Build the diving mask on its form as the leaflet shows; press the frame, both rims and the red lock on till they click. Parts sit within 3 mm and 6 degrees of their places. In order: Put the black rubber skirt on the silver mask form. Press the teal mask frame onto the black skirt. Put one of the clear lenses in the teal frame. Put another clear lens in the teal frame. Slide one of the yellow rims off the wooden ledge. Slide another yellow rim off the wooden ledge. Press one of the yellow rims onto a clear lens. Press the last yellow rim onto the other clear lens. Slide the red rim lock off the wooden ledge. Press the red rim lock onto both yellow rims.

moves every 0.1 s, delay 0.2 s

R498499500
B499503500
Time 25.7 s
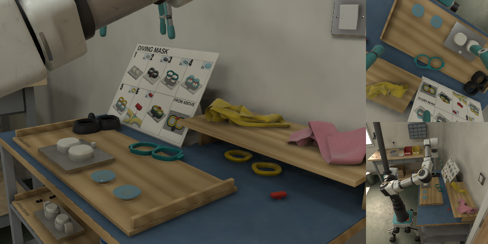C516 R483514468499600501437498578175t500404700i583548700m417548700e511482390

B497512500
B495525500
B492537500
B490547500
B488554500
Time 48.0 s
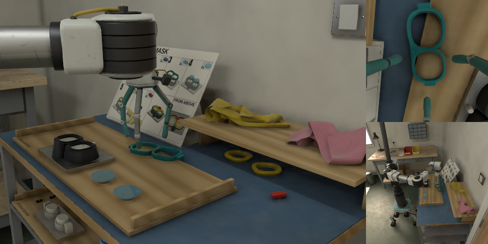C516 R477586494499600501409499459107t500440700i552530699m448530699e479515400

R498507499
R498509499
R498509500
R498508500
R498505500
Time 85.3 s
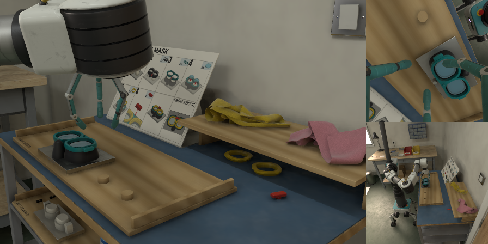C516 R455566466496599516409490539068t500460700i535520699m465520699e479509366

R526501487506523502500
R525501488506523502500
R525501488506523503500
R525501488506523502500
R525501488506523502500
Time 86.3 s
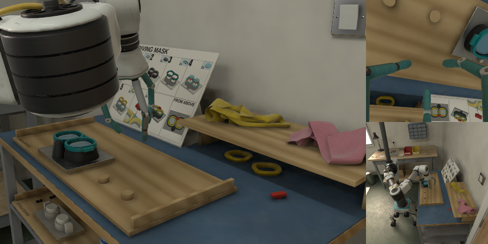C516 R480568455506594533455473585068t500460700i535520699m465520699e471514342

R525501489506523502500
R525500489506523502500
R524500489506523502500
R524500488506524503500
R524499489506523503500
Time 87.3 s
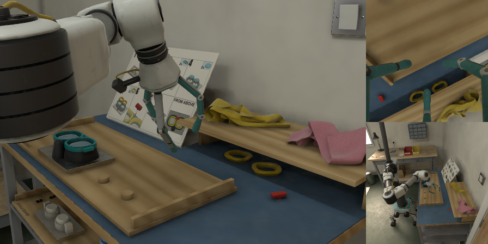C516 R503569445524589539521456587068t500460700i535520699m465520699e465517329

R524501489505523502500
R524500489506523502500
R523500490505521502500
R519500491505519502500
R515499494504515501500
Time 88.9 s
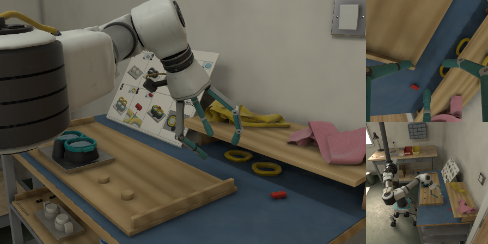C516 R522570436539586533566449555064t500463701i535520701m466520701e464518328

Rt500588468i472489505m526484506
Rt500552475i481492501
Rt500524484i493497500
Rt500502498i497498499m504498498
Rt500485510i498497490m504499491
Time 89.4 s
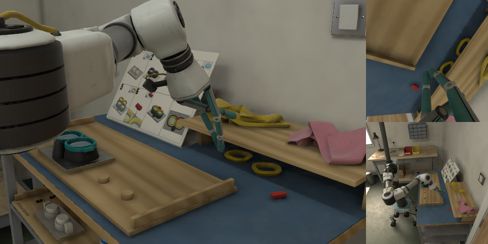C516 R522570436539586533566449555046t500576676i503509713m496500713e463518328

Rt500454523i503497468m502501467
Rt500439522i509498444m489510444
Rt500442513i513501444m488511446
Rt500466503i512502465m484513470
Rt500471508m496507486
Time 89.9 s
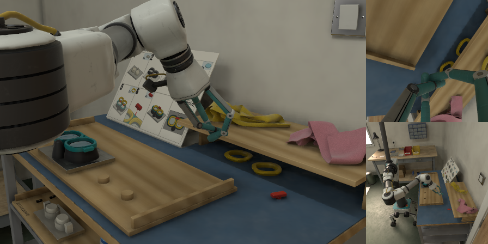C516 R522570436539586533566449555017t500533694i507504672m497496668e463518328

Rt500494501i503501497m496503496
hold
Rt500504500i499499505m501501504
Rt500522499i494499526m506497527
Rt500552490i485497553m512493553
Rt500562480i484498555m513492555
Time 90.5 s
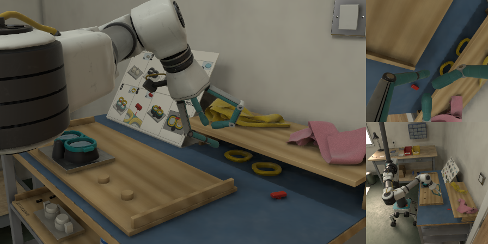C516 R522570436539586533566449555008t500501700i514508648m487507647e463518328

Rt500555474i492501536m504497536
Rt500529482i490497511m508495511
Ri493497501m505497501
Rt500503497i497499500m503498500
Ri497498499m503500500
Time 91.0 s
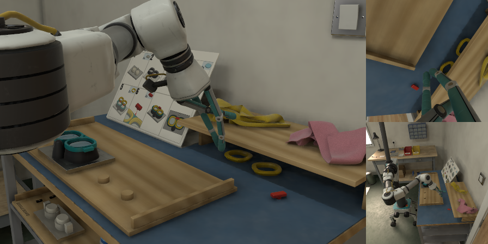C516 R522570436539586533566449555048t500576676i503509713m494502713e463518328

Rt500491507i504501501m496504501
Rt500451531i532515502m469521502
Rt500404540i573536491m429544492
Rt500369525i589544477m413552477
Rt500359487i573537470m429542470
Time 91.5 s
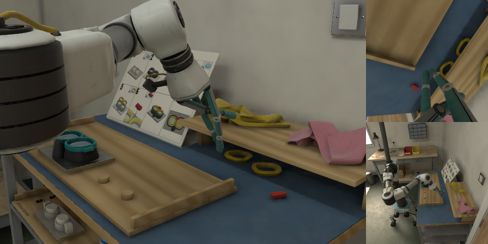C516 R522570436539586533566449555046t500564685i508512714m490504714e463518328

Rt500398471i543522474m458525474
Rt500446476i519510486
Rt500479487
hold
R499498501
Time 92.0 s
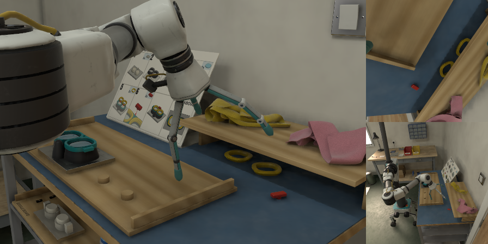C516 R522570436539586533566449555175t500381687i607562683m393562683e463518328

R501497502502500498500
R504495503503500496500
R507493505505500493500
R510492507507500491500
R512491510510500488500
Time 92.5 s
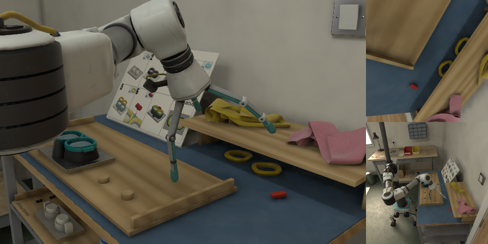C516 R523569437541585534565447555175t500375683i607562682m393562682e463518327

R514490511511500487500
R513491511512500486500
R514491511512500486500
R513492511512500485500
R513493511512500485500
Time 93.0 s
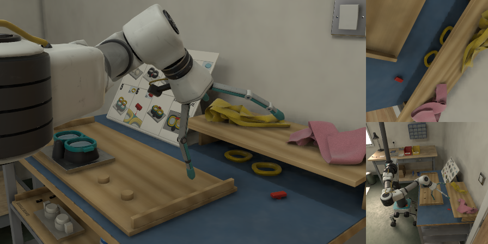C516 R530565441554572544555430546175t500375683i608562682m393562682e461520324

R513493510512500485500
R512494508512499486500
R511495508512499486500
R510496509512499485500e498506498
R510498510512500485500e501507502
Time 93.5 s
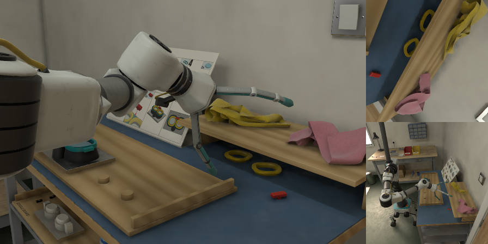C516 R538561446568548556537412531175t500375683i608562682m393562682e458523321

R510499510512500485500
R510501510512499485500
R510503511512499486500
R512504513510499488500
R515504514508499491500
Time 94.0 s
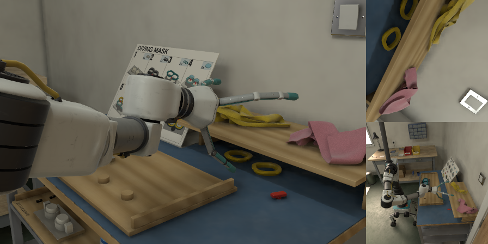C516 R543559451576522562516402514175t500375683i608562682m393562682e460528324

R516503515
R516503514
R513502511
R509501509
hold
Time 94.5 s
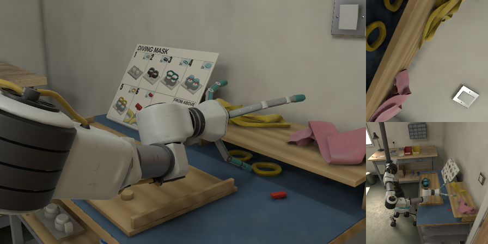C516 R550561456576509564507400506175t500375683i608562682m393562682e463533329

hold
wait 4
R499497500
hold
hold
hold
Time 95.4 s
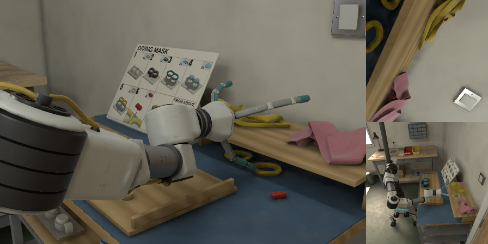C516 R553562458576509564507400506175t500375683i608562682m393562682e464535332

hold
R499498501
R501498502
R502498503
R503498504
R504499505
R504499505
R504499505
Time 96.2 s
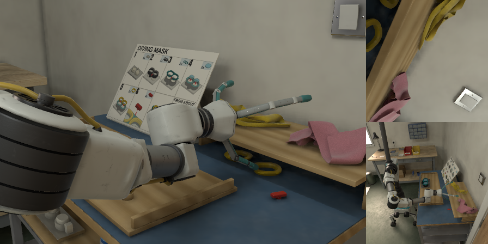C516 R554562459576509564507400506175t500375683i608562682m393562682e464535332

R504499505
R504500505
R504500505
R504500504
R504500504
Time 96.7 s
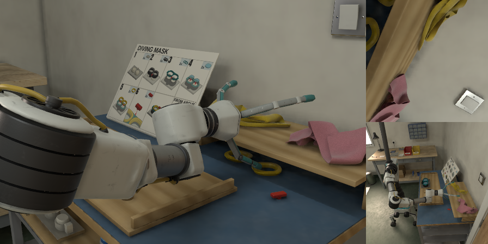C516 R556562461576509564507400506175t500375683i608562682m393562682e466536335

R503500504
R503501504
R503501504
R503501504
R502501504
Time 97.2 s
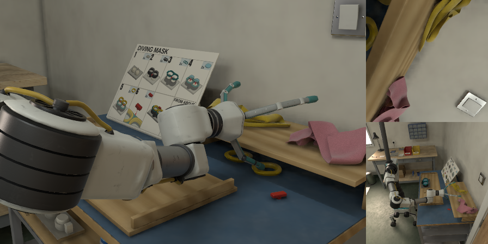C516 R559563463576509564507400506175t500375683i608562682m393562682e467538337

R501500503
hold
hold
hold
R499498499e501497500
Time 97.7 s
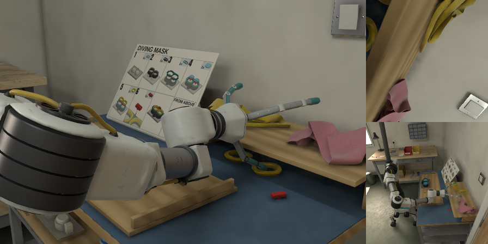C516 R560564464576509564507400506175t500375683i608562682m393562682e467539339

R501498497
R503498494500501500500
R505498492
R506498490500502499500
R508498488500502499500
R508498487500503500500
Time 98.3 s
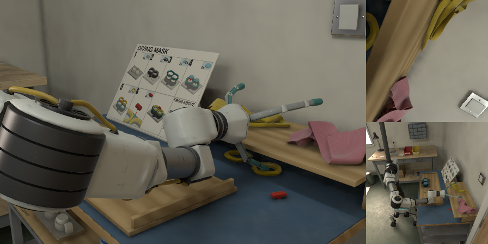C516 R561564462577509563507400506175t500375683i608562682m393562682e467538338

R509497487
R508497488500502500500
R509498488500502500500
R508499488500502500500
R508498488500502500500
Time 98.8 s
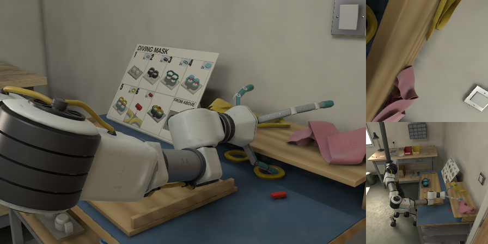C516 R566564457579509561507400505175t500375683i608562682m393562682e466537336

R507498488499502499500
R506498489499502499500
R504498492
R502498495500501500500
R501498497
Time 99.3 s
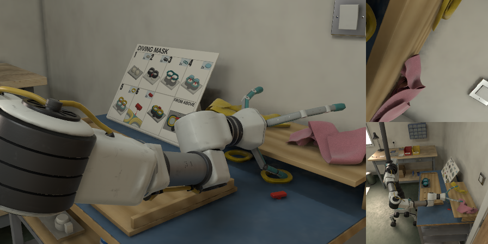C516 R570564451581509559507400506175t500376683i608562682m393562682e465537335

hold
hold
hold
R499498499
R501497497
R503497494
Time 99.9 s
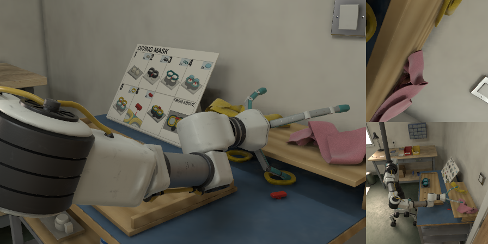C516 R571564449581509558507400506175t500375683i608562682m393562682e465537334

R506497492
R508498489e499498498
R509498487
R510498485
R510499484
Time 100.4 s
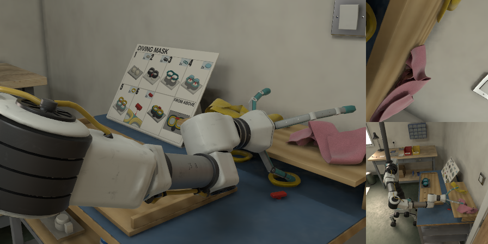C516 R573564447581509558507400506175t500375683i608562682m393562682e465536333

R510498484
R510497485
R510498485
R509498485
R508498484
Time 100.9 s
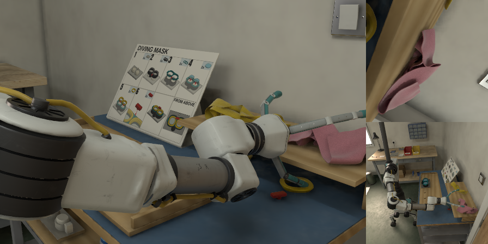C516 R579564440581509558507400506175t500376683i608562682m393562682e464536331

R506497484
R504496484500501501500
R502496484499502501500
R500496485499502502500
R498497485498502502500
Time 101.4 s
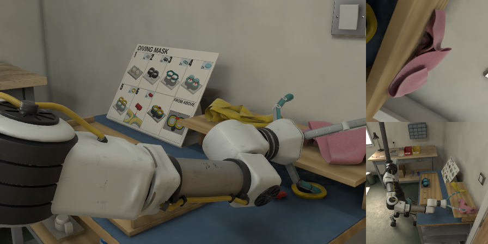C516 R583565432581509558507400506175t500376683i608562682m393562682e462536329

R496497485498502503500
R494497485498502503500
R493496486498502502500
R492497486498503502500
R491498487498503503500
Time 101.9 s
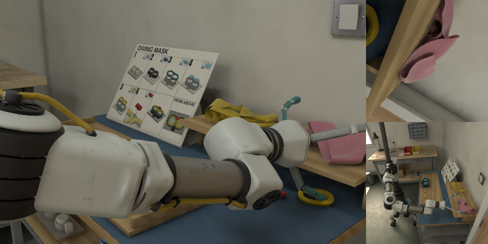C516 R583565425582514555511401508175t500376683i608562682m393562682e460533325

R490498488498503503500
R488497488
R487497488498502502500
R487497489498502503500
R486497490498503503500
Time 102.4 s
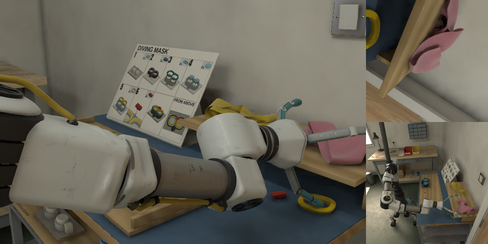C516 R580565418584518552515402510175t500376683i608562682m393562682e457528321

R486498492498503503500
R486498492498503503500
R487498493
R489498493499502502500
R491499494
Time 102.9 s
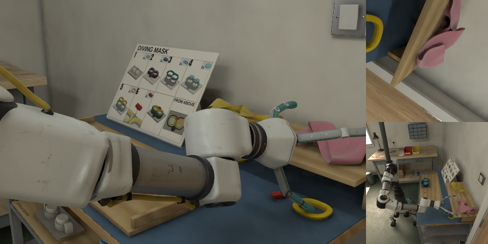C516 R575565413585523548520403512175t500376683i608562682m393562682e454524316

R493499496499501501500
hold
R497498499t500498499
hold
hold
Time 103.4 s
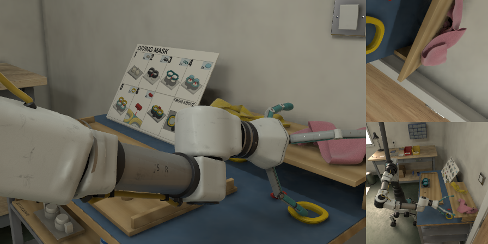C516 R572566411585526546522403513175t500377684i608562682m393562682e452522314

Rt500498498
Rt500497498
R498498501
R496498500500500501500
R493498498t500497498
R489498495499501501500
R485499493499501502500
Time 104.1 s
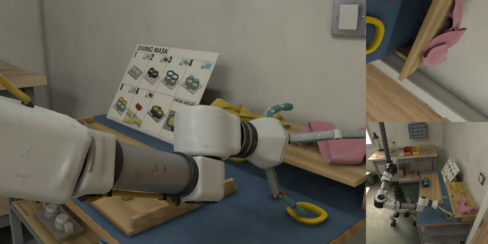C516 R572566410585526546523404513175t500376683i608562682m393562682e451522313

R483499491499501502500
R481499490499501503500
R480499490498500503500t500496498
R479499489498500503500
R479499489498501502500
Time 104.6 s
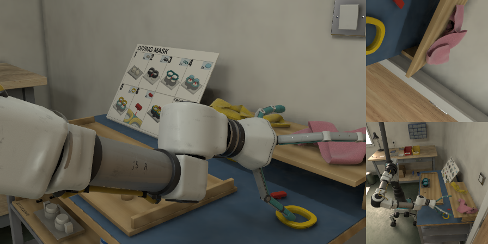C516 R565566406584530544527405515175t500376683i608562682m393562682e447517309

R479500489499501503500e487493489
R479500489499501503500
R480499489499500503500t500496497
R480499489499501502500
R480500489498501502500t500496497
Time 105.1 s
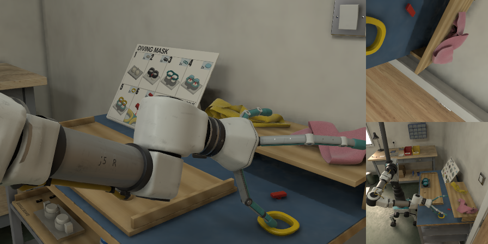C516 R556567401583535543531406516175t500376683i608562682m393562682e441513304

R479500489498501503500
R479499488
R479499489499500503500
R480499489499500503500t500495497
R482499491
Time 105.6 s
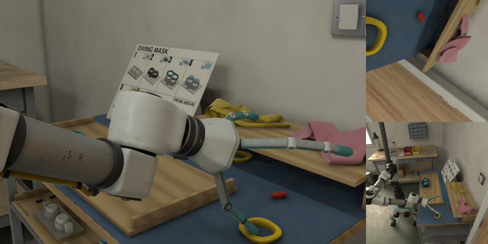C516 R548568396582539541534408518175t500376683i608562682m393562682e436509301

R485499492499500502500
R488499494
R492499497499500501500
hold
hold
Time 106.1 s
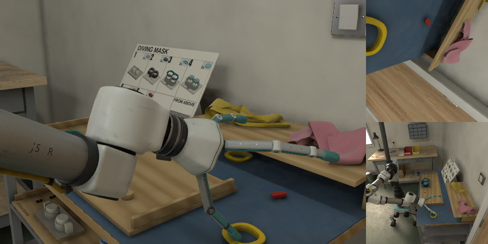C516 R542568392581542541537409519175t500375682i608562682m393562682e430504298

R498498500
Rt500499499
hold
Rt500501500
R499494501
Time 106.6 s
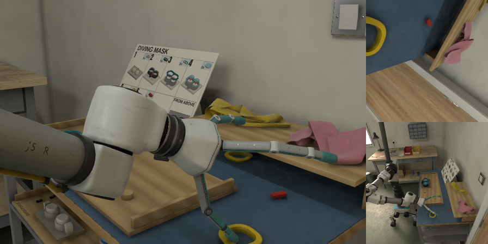C516 R541568392581543540538410520175t500374682i608562682m393562682e430503298

R499489501
R499481501
R499473502
R497467508501499498500
R495465515502498497500
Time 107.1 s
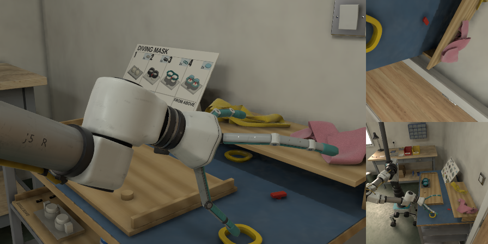C516 R542563392581543541538409520175t500376683i608562682m393562682e429501298

R492472525503497496500
R490482533503496495500
R490491539503496494500
R490497541503496494500
R490498542504496494500
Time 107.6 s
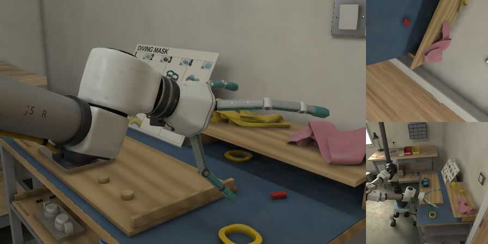C516 R539553401581537545533407518175t500376683i608562682m393562682e429500298

R490498542504496495500
R489497541504496495500
R489496541504496495500
R489496541504496494500
R489496542503496494500
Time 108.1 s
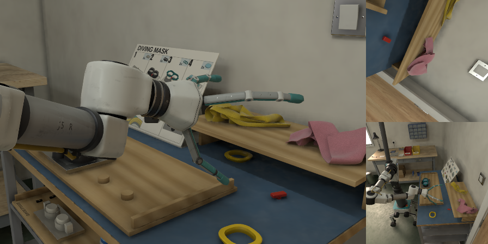C516 R535553419581528551524404515175t500376683i608562682m393562682e439510303

R489497542503496494500
R488497541503496495500
R489498540504496495500
R489498540504496495500
R490500541504496494500
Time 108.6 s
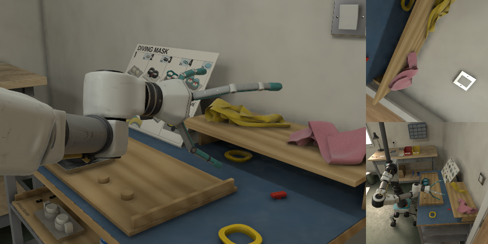C516 R531551437580519557516402511175t500376683i608562682m393562682e449519311

R491501540503496494500
R494504540503496495500
R496506540
R499511541502498498500
R502514541e518523534
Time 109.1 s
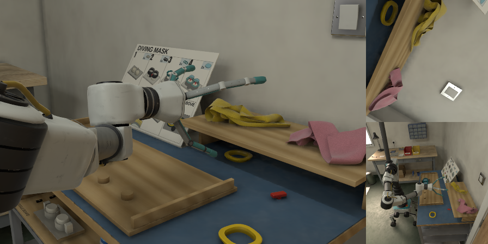C516 R528552455577510562508401507175t500376683i608562682m393562682e458530322

R506515540
R510514538
R514512533
R518509526
R517505519
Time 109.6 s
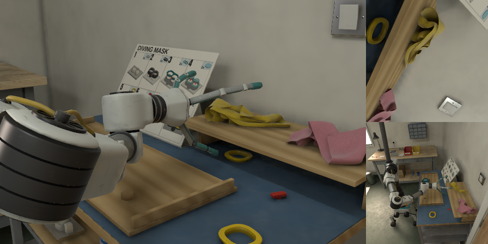C516 R531558472577509564506400506175t500376683i608562682m393562682e466540337

R513503514
R507501508
hold
hold
R499498500
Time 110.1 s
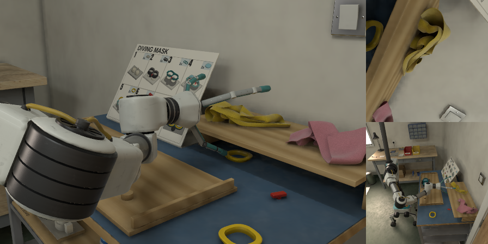C516 R537561480577509564506400506175t500376683i608562682m393562682e469545346

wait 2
R499498500
R500498500
R502499501
R503500502
R504500504
R504501504500500499500
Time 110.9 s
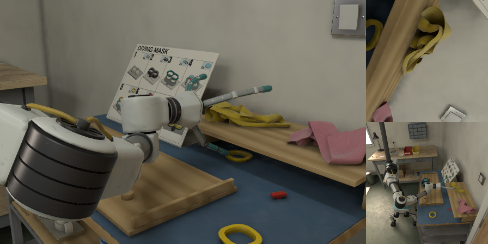C516 R538561480577509564506400506175t500376683i608562682m393562682e469545346

R504501504
R504501504e502500504
R504501505501500499500e502500504
R505501505
R505501504
